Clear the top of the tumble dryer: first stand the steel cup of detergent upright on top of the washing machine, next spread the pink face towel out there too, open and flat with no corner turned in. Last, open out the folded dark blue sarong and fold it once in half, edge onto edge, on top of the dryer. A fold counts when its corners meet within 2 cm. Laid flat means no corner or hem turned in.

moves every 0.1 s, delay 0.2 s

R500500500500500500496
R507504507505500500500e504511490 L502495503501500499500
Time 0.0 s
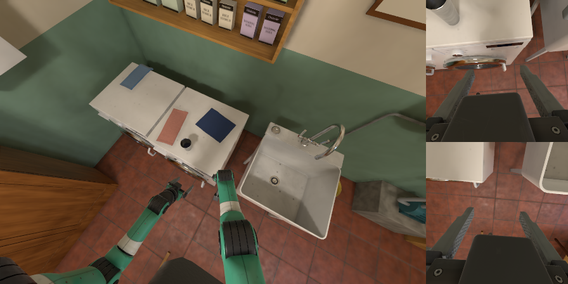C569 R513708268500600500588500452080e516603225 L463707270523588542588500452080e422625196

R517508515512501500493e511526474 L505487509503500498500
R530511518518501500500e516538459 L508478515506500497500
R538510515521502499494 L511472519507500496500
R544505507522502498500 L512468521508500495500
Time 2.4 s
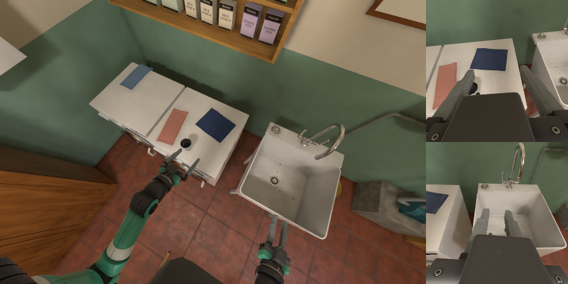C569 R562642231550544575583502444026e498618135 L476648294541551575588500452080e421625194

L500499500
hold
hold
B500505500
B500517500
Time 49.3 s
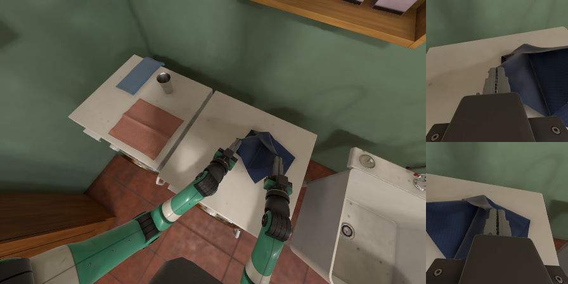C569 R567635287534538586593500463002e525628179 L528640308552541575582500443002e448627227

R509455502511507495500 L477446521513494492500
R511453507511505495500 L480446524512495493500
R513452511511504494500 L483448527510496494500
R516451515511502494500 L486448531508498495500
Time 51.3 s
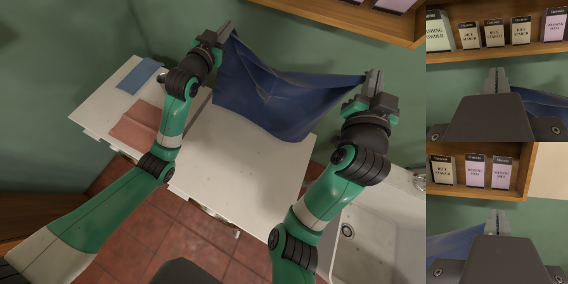C569 R599564321548500588588500452002e547599222 L514564368548500587587500452002e461600270

R483547468497500502500 L482547468497500501500
R481547465498500501500 L481547465498500501500
R479546463498500501500 L480546463498500501500
R479545462497500501500 L479545462497500502500
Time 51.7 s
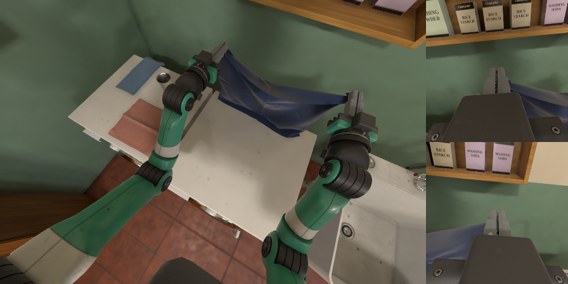C569 R596578314548507588588500452002e544609215 L509578361548506587587500452002e457609262

R479544461496500502500 L479544462496500502500
R479544461494501503500 L479543462494500503500
R479544461493501504500 L479544461493500503500
R478544462493500504500 L479544461493500504500
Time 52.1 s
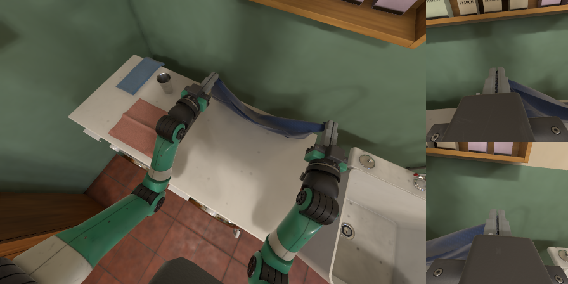C569 R588594300548510587588500452002e536620200 L502594348548510587587500452002e449620248

R478544462493500504500 L479544461493500504500
R478544461493500504500 L479543461493500504500
R479543461493500504500 L479543461493500504500
R479542461493500504500 L478543461493500504500
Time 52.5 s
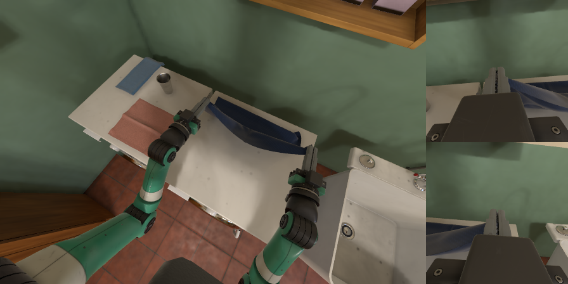C569 R581610286547520586588500452002e528627185 L494610333548520586587500451002e441627232

R479541460493500504500 L478542461493500504500
R478540459492500504500 L477540460493500504500
R478540458492500505500 L477539459492500505500
R478539458491500505500 L476539459491500505500
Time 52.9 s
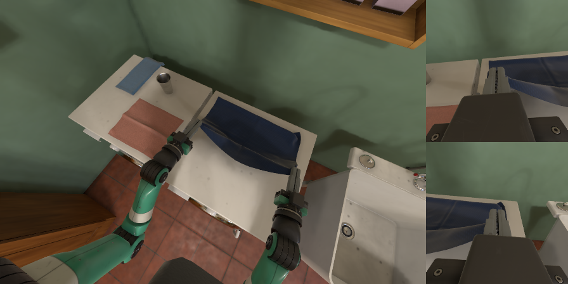C569 R573626271546530584588500452002e521629168 L486626319546530583587500451002e433629216

R478540459490500505500 L476539459490500505500
R478539459490500505500 L476540460490499505500
R478539459491500505500 L477539460490499505500
R479537459492500505500 L478538461491500505500
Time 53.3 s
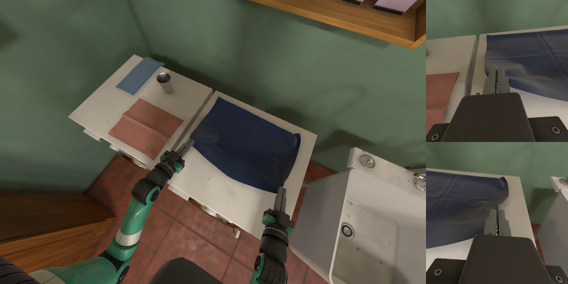C569 R565640256544541580588500452002e514627152 L478640304544541580587500451002e426627200

R480535461492500504500 L478535462492500505500
R482531465492500504500 L479531466493500504500
R484526468493500504500 L481526469493500504500
R486521471493500504500 L484521473493500504500
